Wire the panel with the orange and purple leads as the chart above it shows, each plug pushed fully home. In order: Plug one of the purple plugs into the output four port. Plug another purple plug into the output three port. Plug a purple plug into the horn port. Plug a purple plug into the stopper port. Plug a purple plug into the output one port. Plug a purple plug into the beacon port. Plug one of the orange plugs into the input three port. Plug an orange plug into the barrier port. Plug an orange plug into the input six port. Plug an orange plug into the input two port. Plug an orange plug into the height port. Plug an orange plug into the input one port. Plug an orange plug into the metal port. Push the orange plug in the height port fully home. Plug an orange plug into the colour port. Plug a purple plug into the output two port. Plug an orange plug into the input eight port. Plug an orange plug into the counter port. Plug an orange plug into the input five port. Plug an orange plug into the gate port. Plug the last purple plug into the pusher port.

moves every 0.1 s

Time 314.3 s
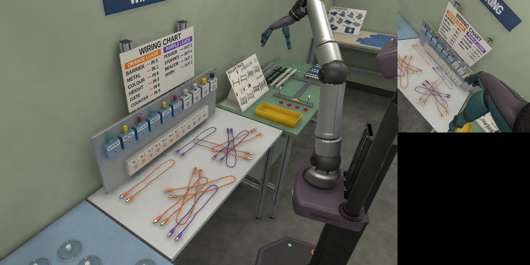C535 R590610576500600500407500536096t515488623i521606624m504606625r487607622l472604602e626611500

R501500499
R501498499
R501494499e500495500
R500488500e500489500
R500483500e500482499
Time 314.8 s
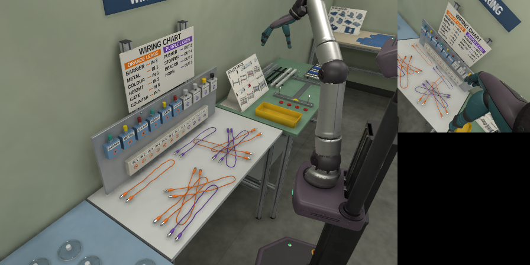C535 R590608576500600500407500536096t515488623i521606624m504606625r487607622l472604602e626610500

R501477499e500477500
R501472499e500476502
R501467499e499475506
R501468500e499475506
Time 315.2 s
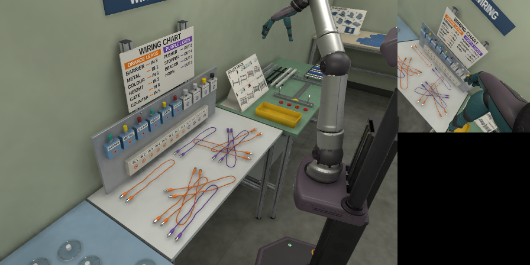C535 R590599576500600500407500536096t515488623i521606624m504606625r487607622l472604602e626602501

R501470500e499474503
R500473500e500473500
R500473499e500473499
R500474499e500473498
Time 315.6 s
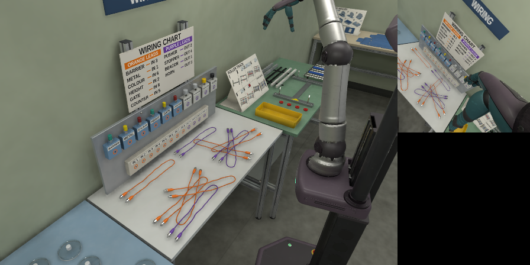C535 R590590576500600500407500536096t515488623i521606624m504606625r487607622l472604602e626593502

R501473499e500473499
R501473499e500473499
R501472499e500473501
R501473499e500473499
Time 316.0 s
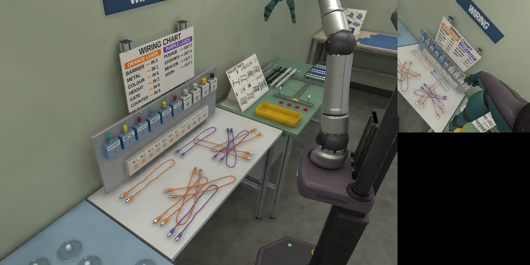C535 R590580576500600500407500536096t515488623i521606624m504606625r487607622l472604602e626584501

R501473499e500473499
R501474499e500473499
R501473499e500474500
R501474500e500474500
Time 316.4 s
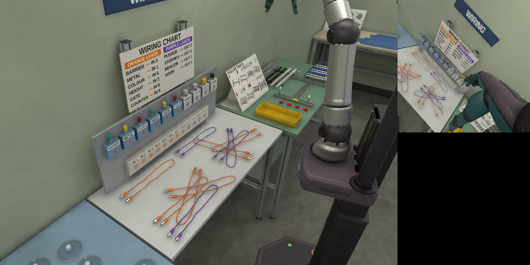C535 R590571576500600500407500536096t515488623i521606624m504606625r487607622l472604602e626575501

R501473500e500474500
R501473500e500473500
R501473499e501473500
R500473499e501473499
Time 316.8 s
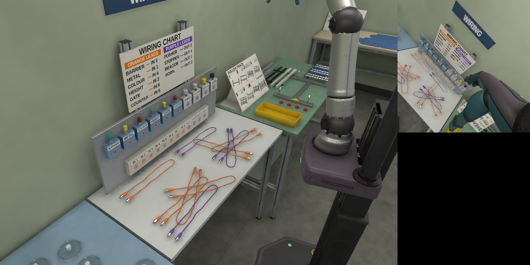C535 R590562576500600500407500536096t515488623i521606624m504606625r487607622l472604602e626566501

R500475499e501472497
R501478499e501471493
R501484499e501477494
R501490499e500486496
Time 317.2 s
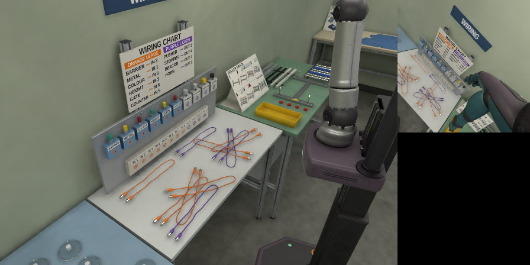C535 R590555576500600500407500536096t515488623i521606624m504606625r487607622l472604602e626556500

Re500495499
hold
R501499499
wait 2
B501500499
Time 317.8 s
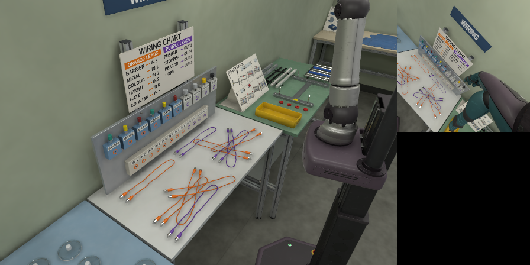C535 R590554576500600500407500536096t515488623i521606624m504606625r487607622l472604602e626555500

B508501493
B521501483
B536502471
B548502461
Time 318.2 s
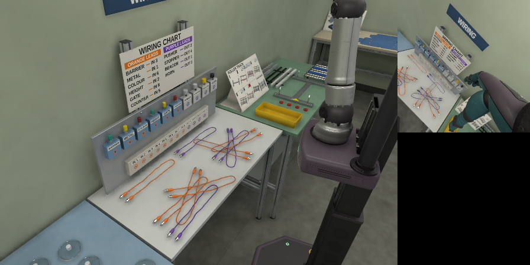C535 R589553580500600500409500541096t515488623i521606624m504606625r487607622l472604602e620555503

B556502455
B559502452
B558502452
B554502455
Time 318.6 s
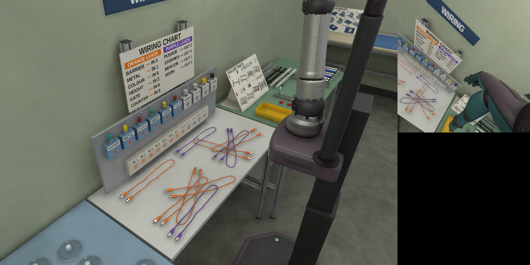C535 R579554596500600500415500552096t515488623i521606624m504606625r487607622l472604602e602555514

B546502462
B534502472
B520501483
hold
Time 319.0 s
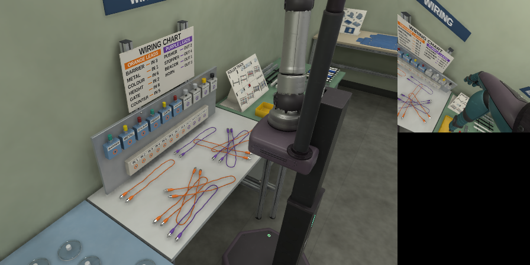C535 R575554607500600500420500560096t515488623i521606624m504606625r487607622l472604602e591555523

hold
hold
hold
hold
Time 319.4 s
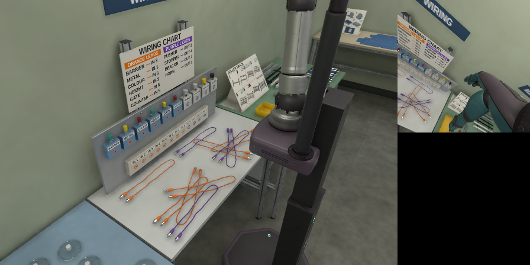C535 R577553606500600500420500560096t515488623i521606624m504606625r487607622l472604602e591555523

hold
hold
hold
hold
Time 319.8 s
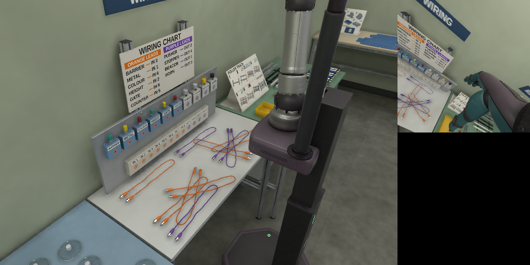C535 R576554606500600500420500560096t515488623i521606624m504606625r487607622l472604602e591555523

Ri499500500m500496500
Ri497500500m500476497r500484501l500495502
Ri496500500m501449480r500456492l502471507
Ri495500500m502445456r502438465l506442491
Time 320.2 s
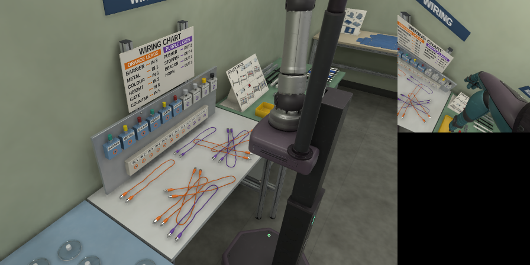C535 R576554606500600500420500560089t515488623i518606624m504579621r487587622l472595606e591555523

Rm502466456r503452448l507441463
Rm501488473r502478457l505467455
Rl501493467
Rm500499495r500500495l500500489
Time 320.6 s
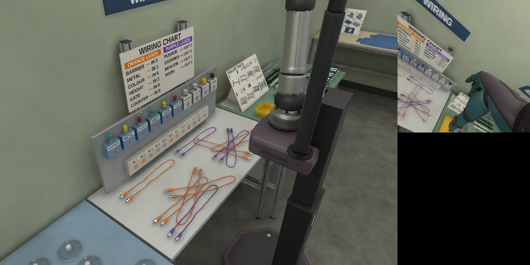C535 R576554606500600500420500560072t515488623i515605624m506544578r490539570l478539565e591555523

Rr500500498l501500498
Rr500500498l501500498
Rl500501497
Rr500500498
Rr500501499
Rr500501499
hold
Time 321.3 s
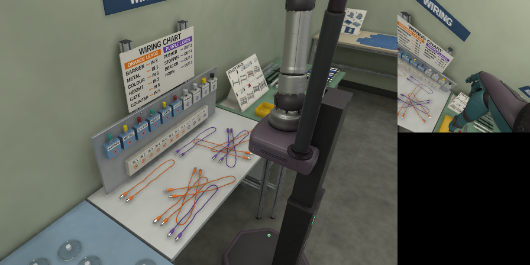C535 R576554606500600500420500560072t515488623i515605624m506544574r490540566l478539560e591555523

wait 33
R501506508500501500500t500506502i500488502
R501514518500502500500t500512502i500483502
R502527534501504500500t500511501i500484501
R503537545501506500500t500511500i500489500
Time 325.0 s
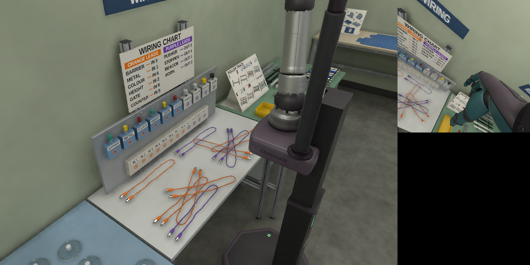C535 R576557612500600500421500561054t515498625i515590626m506544574r490540566l478539560e591555526

R504546552501507499500t500509500i500489500
R505551554502508498500t500510500i500489500
R505558553502508497500t500511500i500488500
R505562551503507496500t500509500i500489500
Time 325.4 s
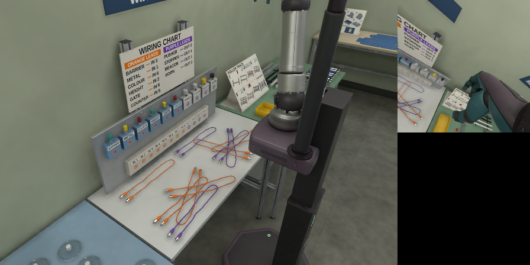C535 R577574630502600501427501568036t515510625i515576626m506544574r490540566l478539560e590558533

R504566547503507496500t500509500i500494500
R504568543503506495500t500509500i500496500
R505568539503506494500t500510500
R505567536503505493500t500506499i501490498m500500499r500500499
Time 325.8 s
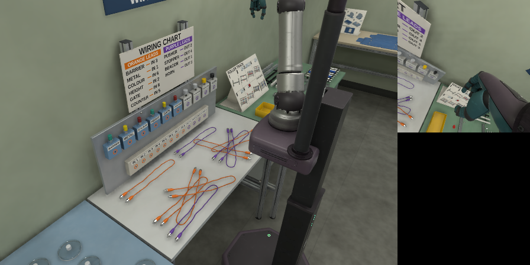C535 R579597646507600503432503573021t515521625i515570626m506544574r490540566l478539560e588561540

R505567532504504493500t500504500i500499500m500500501r500500499
R505568529504503493500t500501500m500500501r501500500
R504572526504503492500m500500501r500500501
R504574523504502492500
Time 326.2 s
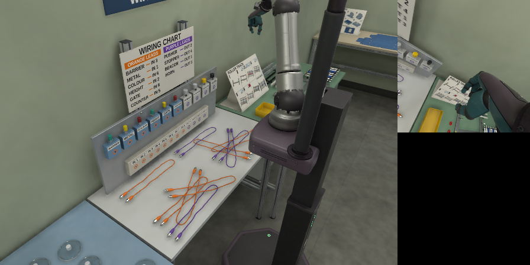C535 R580621657516599506436506576017t515524625i516568626m506544575r490540566l479539559e586565547

R502577519504501491500
R501577516504499491500
R499577511505498491500
R498576507505497491500
